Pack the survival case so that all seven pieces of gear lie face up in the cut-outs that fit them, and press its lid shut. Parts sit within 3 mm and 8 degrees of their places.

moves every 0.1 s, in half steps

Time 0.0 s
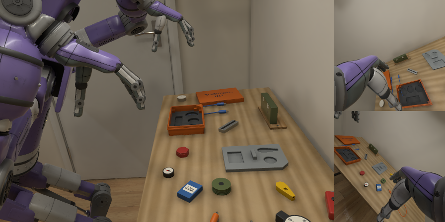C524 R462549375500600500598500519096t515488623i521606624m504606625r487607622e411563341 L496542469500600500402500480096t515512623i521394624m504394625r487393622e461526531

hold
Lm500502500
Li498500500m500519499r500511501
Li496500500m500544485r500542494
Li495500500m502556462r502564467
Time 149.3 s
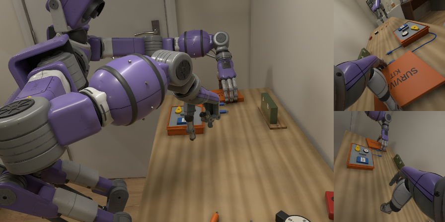C524 R509586410500600500569500572039t515509624i515584626m506543574r490541566e438544343 L544608518500600500496500600096t516521619i521388620m504388621r487388619e475557549

Lr500505501
Lt499464506i500522506
hold
Lt499465506m501512502r501503501
hold
L499498498
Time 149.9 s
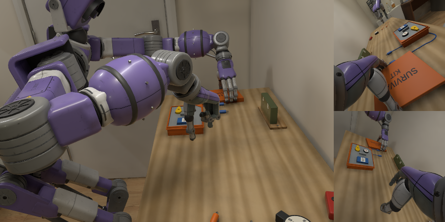C524 R509586410500600500569500572039t515509624i515584626m506543574r490541566e438544343 L544607518500600500496500600096t515520619i521388621m504388622r488388618e475557549

L499494498
L502488499
L503484501
L500482500
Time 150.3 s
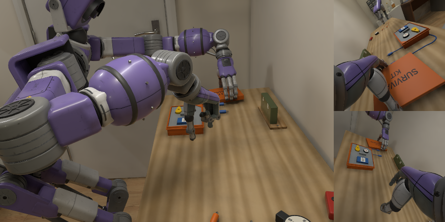C524 R509586410500600500569500572039t515509624i515584626m506543574r490541566e438544343 L544605518500600500496500600096t516519620i521387621m504387622r488387618e475557549

L500480500
L500482500
L500486500
L500488500t498466505m500515502r500506502
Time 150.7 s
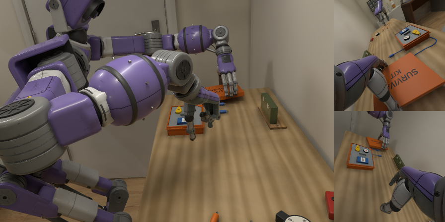C524 R509586410500600500569500572039t515509624i515584626m506543574r490541566e438544343 L544602518500600500496500600096t516519620i521387621m504387622r488387618e475555550

L500492500
L500496500
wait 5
Lt497466505i499522506m501514502
hold
hold
hold
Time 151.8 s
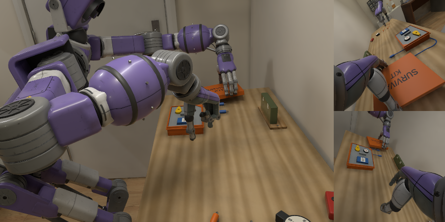C524 R509586410500600500569500572039t515509624i515584626m506543574r490541566e438544343 L544601518500600500496500600096t515519620i521387621m504387622r488387618e475555550

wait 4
L500498500
L499494498
L497488497500496500500
L494482495500490500500
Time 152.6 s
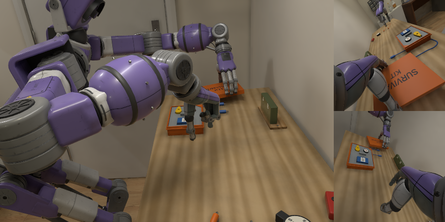C524 R509586410500600500569500572039t515509624i515584626m506543574r490541566e438544343 L544599518500600500494500600096t515519620i521387621m504387622r488387618e474554551

L492474494498486501500
L489468491499484503500e482488531
L486466488499482503500
L483470484498478501500
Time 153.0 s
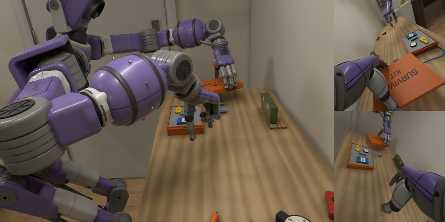C524 R509586410500600500569500572039t515509624i515584626m506543574r490541566e438545343 L541593516499600500483500599096t515519620i521387621m504387622r488387618e471553557

L479478479498474501500
L473488475498472501500
L470496472498472501500
L467498468497470503500
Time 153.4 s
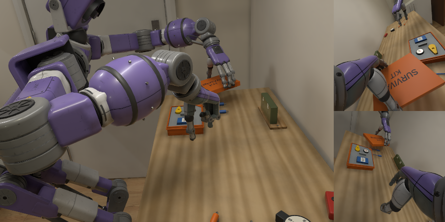C524 R509586410500600500569500572039t515509624i515584626m506543574r490541566e438545343 L535590510499600499461501592096t515519620i521387621m504387622r488387618e465553565

L465500469497470503500
L465500469498470501500e477492526
L467500468498472501500
L467500468497472503500
